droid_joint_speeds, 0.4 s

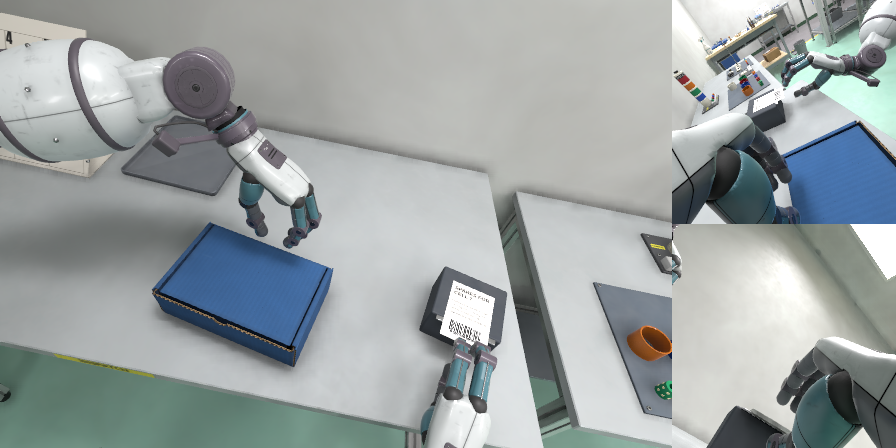R joints 52 65 -54 111 102 54 -48, 754 -336 78, 96 6 -28, 28 2 96, 36, tips 21 29 153, 30 86 154, 6 87 154. L joints 104 34 -68 89 95 -69 -25, 779 12 133, -6 -2 -100, -24 97 -1, 30, tips 21 -33 153, 29 -83 154, 6 -83 154. Torso joints 382. Base. Camera 454 -207 599, 63 23 -74, 46 -88 13

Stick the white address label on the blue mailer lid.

[0.14, -0.10, -0.02, -0.14, 0.02, -0.10, 0.01, 0.69, 0.000, 0.000, 0.000, 0.000, 0.000, 0.000, 0.000, 0.000, 0.000, 0.00, 0.00, 0.00, 0.00, 0.00, 0.00, 0.00, 0.75, 0.000, 0.000, 0.000, 0.000, 0.000, 0.000, 0.000, 0.000, 0.000, 0.001, 0.000, 0.000, 0.000]
